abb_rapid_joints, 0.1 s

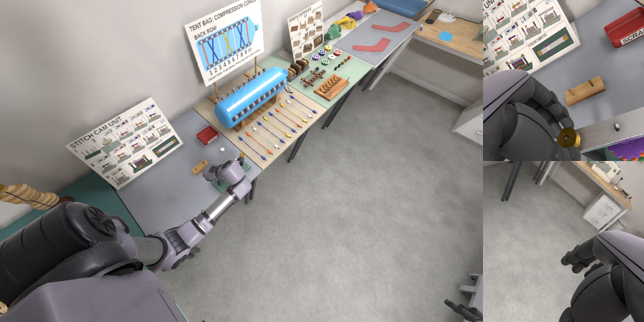R joints -8 59 125 41 -69 32, 455 -425 329, 0 0 -100, 100 0 0, 96, tips 15 -12 123, 26 105 124, 5 106 125, -16 106 122, -40 102 103. L joints -1 -2 94 -38 -101 100, 362 367 128, 1 0 -100, 25 -97 0, 19, tips 15 -29 124, 22 -64 125, 5 -62 125, -12 -41 57, -27 -39 53. Torso joints 802. Base. Head 45 62. Camera 205 45 916, 33 33 -88, 71 -71 0
T_ROB_R: MoveAbsJ [-7.8,58.6,125.0,40.6,-68.6,31.7], vmax, fine, tool0;
T_ROB_R: g_MoveTo 96.0;
T_ROB_R: Set_thumb [15.0,-12.0,123.1];
T_ROB_R: Set_index [25.9,105.4,124.4];
T_ROB_R: Set_middle [5.0,106.2,125.3];
T_ROB_R: Set_ring [-16.1,106.2,121.7];
T_ROB_R: Set_little [-39.7,102.0,103.2];
T_ROB_L: MoveAbsJ [-0.9,-1.8,94.1,-38.1,-101.0,100.0], vmax, fine, tool0;
T_ROB_L: g_MoveTo 18.7;
T_ROB_L: Set_thumb [15.1,-29.3,124.2];
T_ROB_L: Set_index [22.0,-63.8,125.3];
T_ROB_L: Set_middle [5.0,-62.2,124.9];
T_ROB_L: Set_ring [-11.6,-41.3,57.4];
T_ROB_L: Set_little [-27.4,-38.6,52.6];
Set_torso [801.7];
Set_base [0.0,0.0,0.0];
Set_head [45.0,62.1];

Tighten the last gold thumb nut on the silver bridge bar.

T_ROB_L: MoveAbsJ [-4.8,-1.8,98.1,-38.7,-93.3,89.3], vmax, fine, tool0;
T_ROB_L: g_MoveTo 4.2;
T_ROB_L: Set_thumb [16.8,-43.5,120.5];
T_ROB_L: Set_index [20.9,-55.7,123.3];
T_ROB_L: Set_middle [5.0,-55.6,121.9];
T_ROB_L: Set_ring [-11.6,-42.1,55.9];
T_ROB_L: Set_little [-27.2,-39.0,51.3];
Set_base [0.2,0.0,0.0];
Set_head [45.2,61.9];
